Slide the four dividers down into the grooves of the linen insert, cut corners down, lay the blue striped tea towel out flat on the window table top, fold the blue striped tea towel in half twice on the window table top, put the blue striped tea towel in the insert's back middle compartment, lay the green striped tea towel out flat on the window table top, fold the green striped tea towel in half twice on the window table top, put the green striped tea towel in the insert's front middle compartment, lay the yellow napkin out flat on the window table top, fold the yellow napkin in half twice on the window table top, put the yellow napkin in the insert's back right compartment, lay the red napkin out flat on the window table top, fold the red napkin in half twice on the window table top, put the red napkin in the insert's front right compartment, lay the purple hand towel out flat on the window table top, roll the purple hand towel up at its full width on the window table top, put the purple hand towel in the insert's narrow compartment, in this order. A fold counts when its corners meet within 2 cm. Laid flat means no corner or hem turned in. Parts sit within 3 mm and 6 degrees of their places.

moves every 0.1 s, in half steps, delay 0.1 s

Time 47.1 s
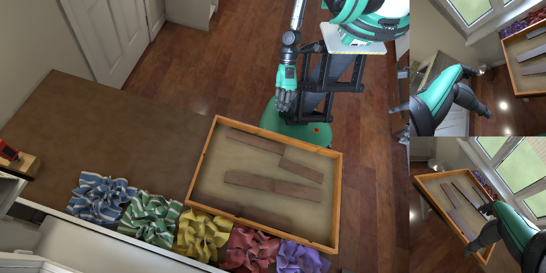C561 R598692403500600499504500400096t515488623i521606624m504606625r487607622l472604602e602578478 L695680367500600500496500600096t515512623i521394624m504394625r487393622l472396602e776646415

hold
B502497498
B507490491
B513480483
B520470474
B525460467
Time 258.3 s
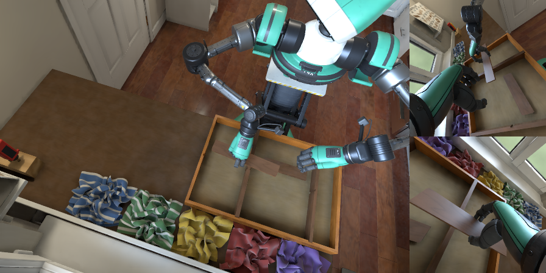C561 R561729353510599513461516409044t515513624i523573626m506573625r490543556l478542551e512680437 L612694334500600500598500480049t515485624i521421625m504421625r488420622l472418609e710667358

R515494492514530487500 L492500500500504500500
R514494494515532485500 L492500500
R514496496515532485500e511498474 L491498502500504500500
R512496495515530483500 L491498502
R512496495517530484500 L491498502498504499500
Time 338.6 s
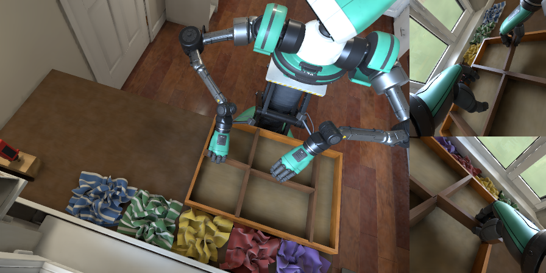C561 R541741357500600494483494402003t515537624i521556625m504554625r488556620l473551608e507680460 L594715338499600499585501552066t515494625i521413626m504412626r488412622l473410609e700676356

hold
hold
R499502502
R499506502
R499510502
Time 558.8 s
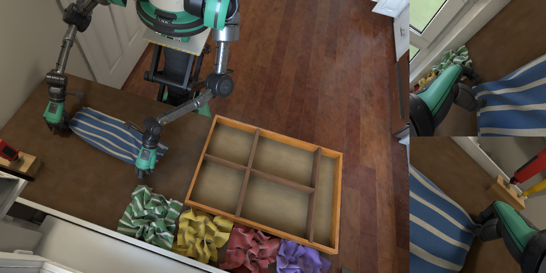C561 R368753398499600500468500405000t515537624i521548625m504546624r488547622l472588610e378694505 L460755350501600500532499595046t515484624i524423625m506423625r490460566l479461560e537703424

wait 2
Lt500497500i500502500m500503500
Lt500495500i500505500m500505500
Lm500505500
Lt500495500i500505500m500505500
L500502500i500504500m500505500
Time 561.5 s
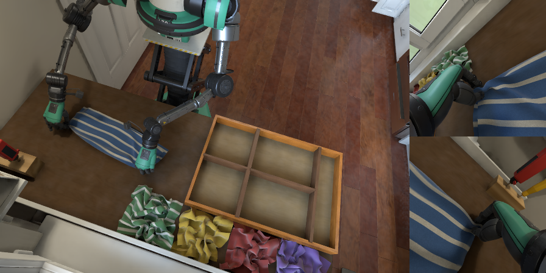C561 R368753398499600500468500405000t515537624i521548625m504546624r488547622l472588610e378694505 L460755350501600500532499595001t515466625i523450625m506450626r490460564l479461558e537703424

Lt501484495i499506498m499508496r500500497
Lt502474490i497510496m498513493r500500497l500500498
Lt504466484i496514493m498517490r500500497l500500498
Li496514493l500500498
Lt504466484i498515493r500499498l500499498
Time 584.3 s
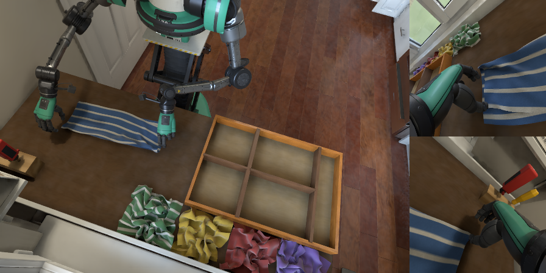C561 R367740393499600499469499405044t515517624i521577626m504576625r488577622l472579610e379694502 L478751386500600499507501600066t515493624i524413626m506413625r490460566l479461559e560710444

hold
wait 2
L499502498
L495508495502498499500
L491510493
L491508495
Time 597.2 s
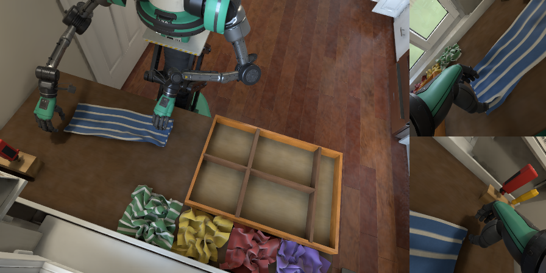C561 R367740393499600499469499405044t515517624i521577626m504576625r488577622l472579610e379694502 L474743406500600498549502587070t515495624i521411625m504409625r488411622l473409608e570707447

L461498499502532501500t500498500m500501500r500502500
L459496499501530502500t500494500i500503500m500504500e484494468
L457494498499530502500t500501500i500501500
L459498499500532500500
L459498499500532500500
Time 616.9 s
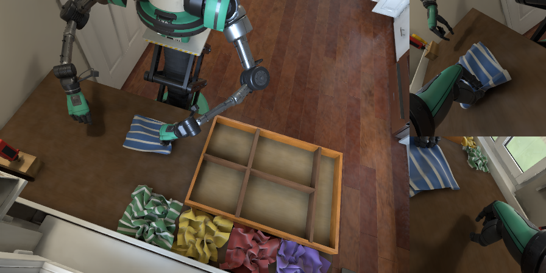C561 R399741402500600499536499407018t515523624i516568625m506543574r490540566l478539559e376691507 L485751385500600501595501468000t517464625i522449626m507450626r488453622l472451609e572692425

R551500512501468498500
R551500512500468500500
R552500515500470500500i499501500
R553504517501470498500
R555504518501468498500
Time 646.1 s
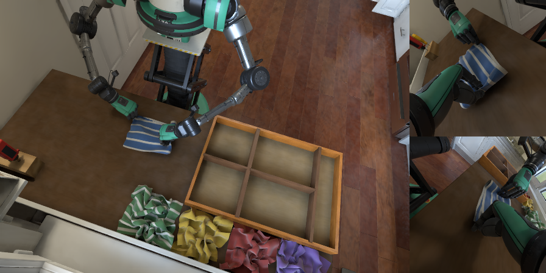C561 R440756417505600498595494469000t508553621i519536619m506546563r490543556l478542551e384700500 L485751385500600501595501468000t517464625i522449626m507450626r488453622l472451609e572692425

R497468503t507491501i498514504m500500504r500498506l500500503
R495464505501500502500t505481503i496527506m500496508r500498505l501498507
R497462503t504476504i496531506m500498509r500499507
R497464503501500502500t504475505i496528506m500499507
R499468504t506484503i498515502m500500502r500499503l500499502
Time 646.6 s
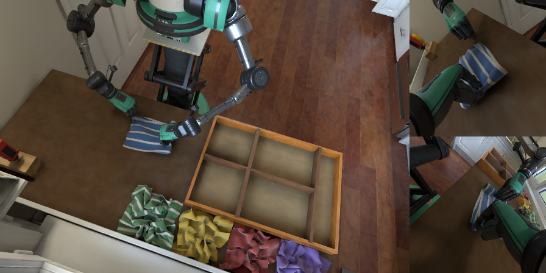C561 R440749418504600498595495469000t509541622i517554623m506543571r490540563l479540557e382697500 L485751385500600501595501468000t517464625i522449626m507450626r488453622l472451609e572692425

R499476504m500500501r500500502
Rl500500501
R500496500i500501500
hold
hold
hold
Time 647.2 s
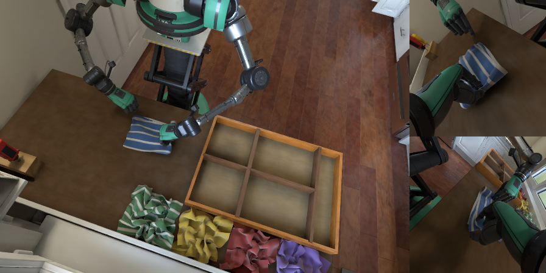C561 R439744418504600499595496469017t515525625i515569625m506543574r490541566l478539560e380696500 L485751385500600501595501468000t517464625i522449626m507450626r488453622l472451609e572692425

Rt500496500i500506501m500500504
Rt500485501i500518502m499505522
Rt500473500i504525501m498527543
Rt500470498i506525498m499552543
Rt500478497i506517497m501551525
Ri505511498m502535507
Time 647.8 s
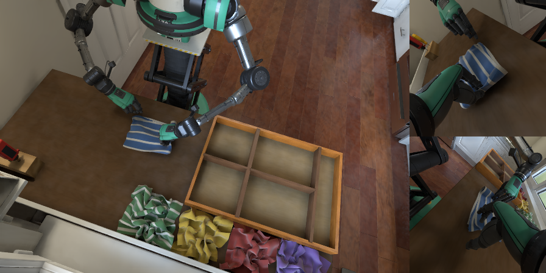C561 R439744418504600499595496469080t515495625i520598626m504581624r490541566l478539560e380696500 L485751385500600501595501468000t517464625i522449626m507450626r488453622l472451609e572692425

Rm502516500
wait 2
Rm500501500
hold
Rt500503501i500497501m500497500
R502502501t500508502i500492501m500491500
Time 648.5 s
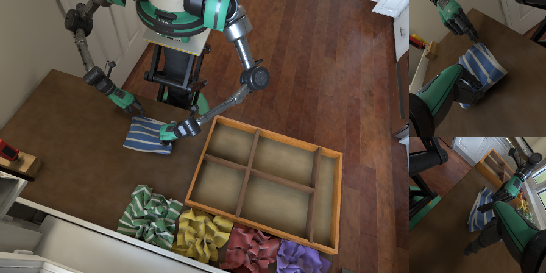C561 R439744418504600499595496469096t515488623i524604625m507606625r490541566l478539560e380696500 L485751385500600501595501468000t517464625i522449626m507450626r488453622l472451609e572692425

R504504499t500511501i500489500m500488500
R507506498t500512500m500488500
R507506496t500510500i500496498m500488500
R509506496t500511500i500494499m500488500
R509506498501500502500t500513500i500488500m500488500
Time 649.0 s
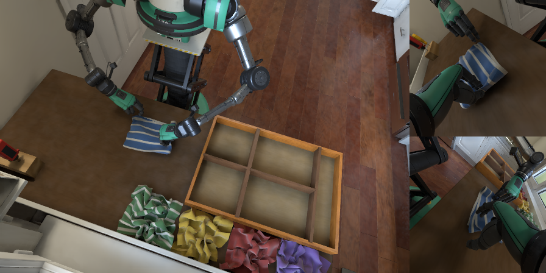C561 R441745418504600499595496469070t515504624i523591625m507588625r490541566l478539560e381697499 L485751385500600501595501468000t517464625i522449626m507450626r488453622l472451609e572692425

R509508498t500511500i500488500m500488500
R507508496t500510500i500488500m500488500
R507506496t500509500i500489500m500495500
R505504497t500508500i500495500m500495500
Rt500503500i500496500
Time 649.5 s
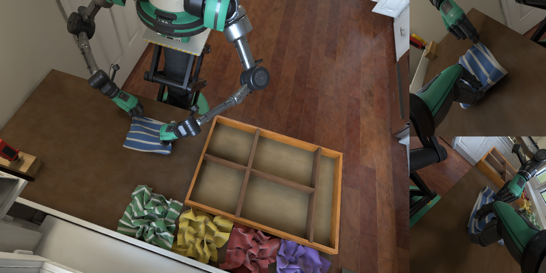C561 R443747417503600499595497469036t515521625i524572625m507572625r490541566l478539560e383698497 L485751385500600501595501468000t517464625i522449626m507450626r488453622l472451609e572692425

Ri500499500m500499500
Rt501505499i500495499m500497499r500500499l500500499
Rt500502500i500499500m499500500l501500500
hold
Rt500496500i500504500m500504500
R500502500500494500500
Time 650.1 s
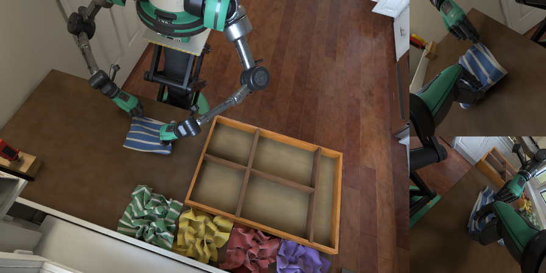C561 R443747417503600499595497469029t515525624i524569625m506569625r490540566l479539559e383698497 L485751385500600501595501468000t517464625i522449626m507450626r488453622l472451609e572692425

R498504501500486500500t500497500
R496504501501476498500
R494504498499472498500
R494506498498470499500
R496508501500470500500
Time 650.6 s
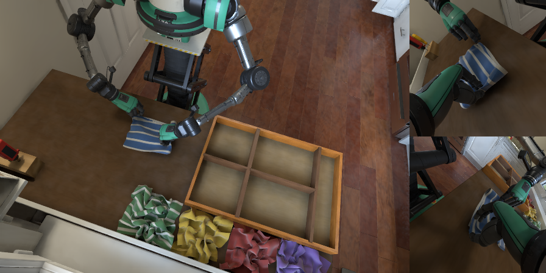C561 R442748417504600499598496483036t515521624i524572625m506572625r490541566l479539559e383698494 L485751385500600501595501468000t517464625i522449626m507450626r488453622l472451609e572692425

R496510501500474500500
R494516498501480498500
R498522499
R500526500500496500500
R501522502
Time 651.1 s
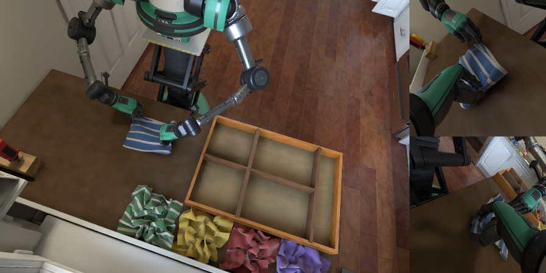C561 R441752417505600500600495503036t515521624i524572625m506572625r490541566l479539559e385699490 L485751385500600501595501468000t517464625i522449626m507450626r488453622l472451609e572692425

R500514500
R500506500
hold
hold
hold
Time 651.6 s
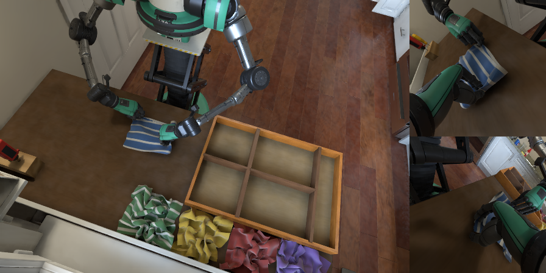C561 R441755417504600500600496503036t515521624i524572625m506572625r490541566l479539559e386699490 L485751385500600501595501468000t517464625i522449626m507450626r488453622l472451609e572692425

R500500500
R500502500
R500504500
R500506500
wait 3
Rt500506500i500496500m500496500
R500504500
Ri500496500m500496500
R501504502t499506499i500496500m500496500
Rm500496500
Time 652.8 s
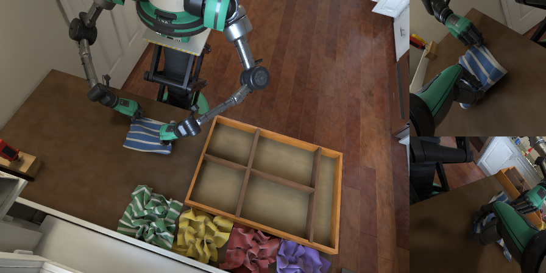C561 R441755417504600499600496503029t516524625i524568625m506569625r490541566l479539559e386699489 L485751385500600501595501468000t517464625i522449626m507450626r488453622l472451609e572692425

Rt500505500i500496501m500496501
R500502500i500496500m500496500
Rt500504500i500495500m500495500
Rt500504500i500494500m500495500
R499504502t500505500m500495500
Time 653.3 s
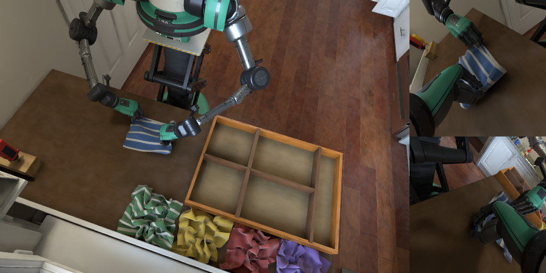C561 R441755417504600499600496503018t515530624i524562625m506563625r490541566l479539559e386699490 L485751385500600501595501468000t517464625i522449626m507450626r488453622l472451609e572692425

Rt500505500i500494500m500495500
Rt500505500i500494500m500495500
Rt500505500i500494500m500495500
Rt500505500i500494499m500499500
R498506501t500506500i500493499
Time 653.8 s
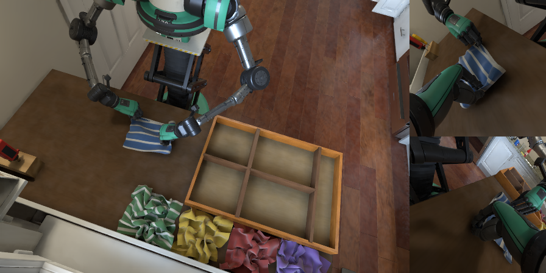C561 R442755417505600499600495503004t515536625i524553626m506558626r490541566l479539559e386700490 L485751385500600501595501468000t517464625i522449626m507450626r488453622l472451609e572692425

Rt500506500m500501500
R498504501t500507499
Rt500507499
Rt500505498i499497499m500498499
Rt501509496i498495498m500496498r500500498l500500499
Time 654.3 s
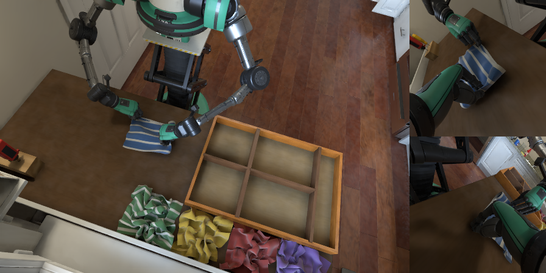C561 R441755417504600499600496503000t515541625i524548625m506558625r490541566l479539559e386699490 L485751385500600501595501468000t517464625i522449626m507450626r488453622l472451609e572692425

Rt501512495i498494498m500494498r500500497l500500497
hold
Rr500500497l501500497
Rr500500497 L500500500
Rt502516494i496493497m499493497l500500498
Rt503522491i496491496m499491496r500501497l500500498
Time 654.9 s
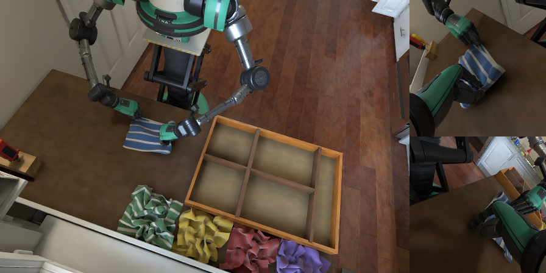C561 R441755417504600499600496503000t514542624i524547624m507557625r490540561l479539555e386700490 L485751385500600501595501468000t517464625i522449626m507450626r488453622l472451609e572692425

Ri496490496l500500498
Rr500501497l500501498
hold
Rr500501498l500501499
Rl500501499
R499496502r500501499
R499490504501504502500r500501499l500501499
R498480506501506502500
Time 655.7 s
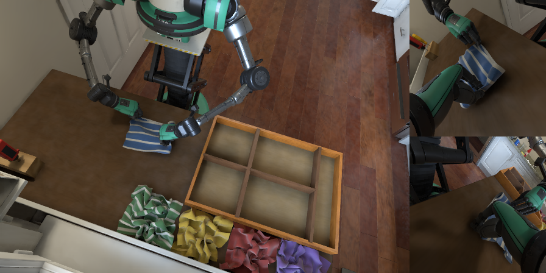C561 R441755417504600500600496503000t514544624i524546624m506556624r490542556l478541551e386699490 L485751385500600501595501468000t517464625i522449626m507450626r488453622l472451609e572692425

R502470509501508502500
R501464511501508504500
R501462513501508504500
R499464510501506504500
R500474506501506502500
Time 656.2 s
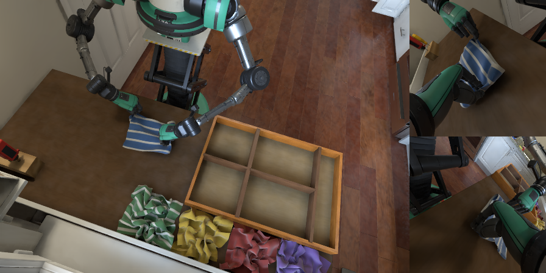C561 R441747420501600500600499496000t513544624i524546624m506557625r490543556l478542551e383697492 L485751385500600501595501468000t517464625i522449626m507450626r488453622l472451609e572692425

R501484504
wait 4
R500498500t505528486i495488494m499486493
Rt505529484i494487493m499485492
Rt506529484i495486493
hold
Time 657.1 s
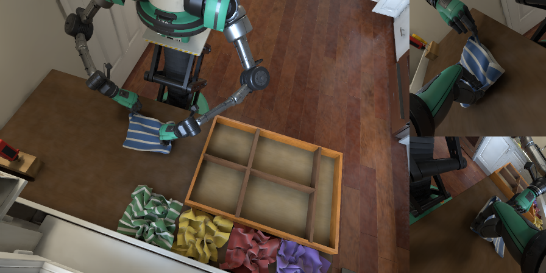C561 R442744420500600501600500494000t513546623i523545624m506558625r490543556l478542551e382696493 L485751385500600501595501468000t517464625i522448626m507450626r488453622l472451609e572692425

hold
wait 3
Lt502470486i497517492m498509495r499498500l500498501
Lt500488495i499501499m497496498r499490501l498490502
Lt498509499i500484500m497483499r499479502l499479501
Lt498518500i498479499m498478499r500480500l500479500
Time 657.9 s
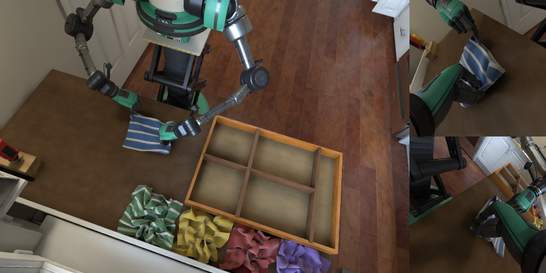C561 R442744420500600501600500494000t513547623i522545624m506558625r490543556l478542551e382696493 L485751385500600501595501468000t517463624i523447626m506448626r487449622l471447610e572692425

Lt498522501i498482499m499481500r501488499
Lt500511501m499490500r501492498l501492499
Lt500503500m500497500r500494499l501495499
Li500500499
Lt500499500i500501500r500498500
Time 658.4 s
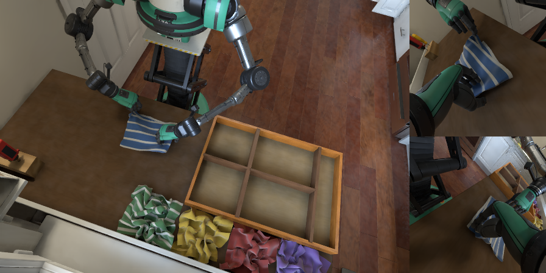C561 R441744420500600501600500494000t513547623i522545624m506558625r490543556l478542551e382696493 L485751385500600501595500468041t515482624i521425626m504425625r487427621l472424609e572692425

hold
L502496499
L509488496498500501500
L516476496498498506500
L519462497502496509500
L517456499503494511500
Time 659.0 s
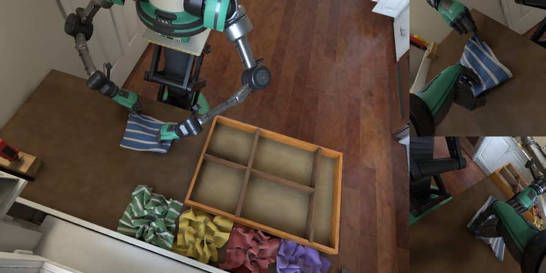C561 R441744420500600501600500494000t513547623i522545624m506558625r490543556l478542551e382696493 L487749384498600500595502469040t515481624i521426626m504425625r487425621l472423609e574691425

L518454497503494511500
L515454498504494514500
L515454498504494514500
L515460498503494511500
L513470499504496507500
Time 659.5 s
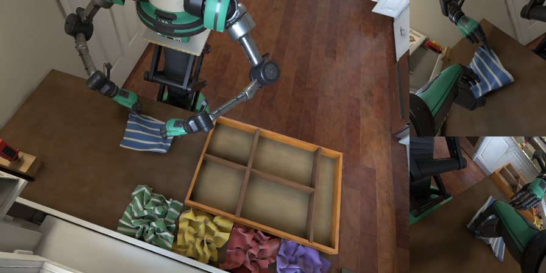C561 R442744420500600501600500494000t513547623i522545624m506558625r490543556l478542551e382696493 L491736384486599502596514475040t515481624i521426626m504425625r487425621l472423609e583686429

L506480500503498505500
hold
hold
hold
R497490495499504498500
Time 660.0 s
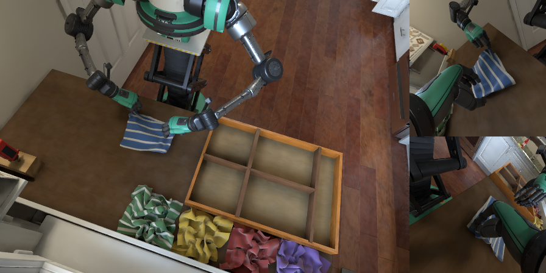C561 R442744420500600501600500494000t513547623i522545624m506558625r490543556l478542551e382696493 L492733384483598503596517476040t515481624i521426626m504425625r487425621l472423609e584686429

R496480493498508493500
R493470488497514489500
R492462485496518486500
R491454481494522484500
R489448480493524481500
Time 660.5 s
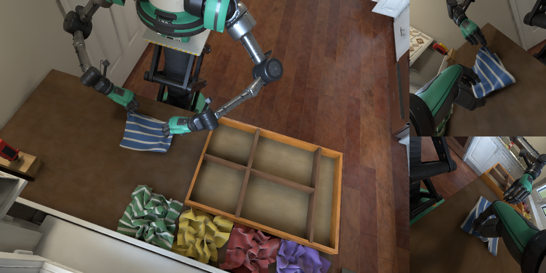C561 R440736417510599497598490481000t513547623i522545624m506558625r490543556l478542551e380695496 L492733384483598504596517476040t515481624i521426626m504425625r487425621l472423609e584686429

R488444478493524481500
R488444478493524481500
R488444476493524479500
R488444476493524479500
R489438474491524481500
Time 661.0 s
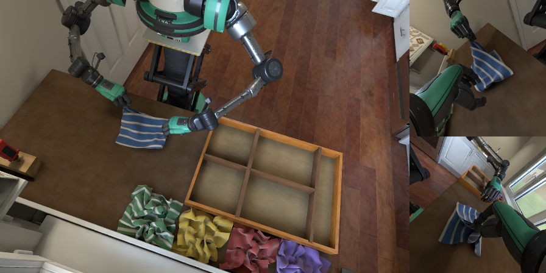C561 R438723411524596488589473464000t513547623i522545624m506558625r490543556l478542551e378694500 L492733384483598504596517476040t515481624i521426626m504425625r487425621l472423609e584686429

R489434474491524481500
R489432472488524482500
R490430470487524482500
R490428470485524481500
R490426470484522483500
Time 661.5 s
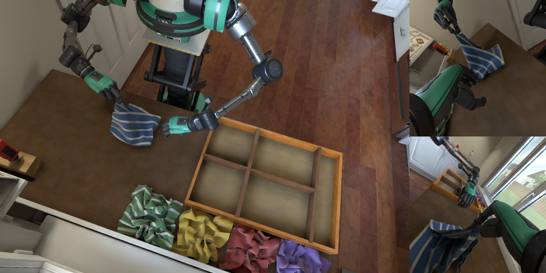C561 R436705403535589472574455450000t513547623i522545624m506558625r490543556l478542551e377693504 L492733384483598504596517476040t515481624i521426626m504425625r487425621l472423609e584686429

R488426470484522483500
R486424469484522483500
R485424471484522483500
R487424471484522483500
R489426472482524482500
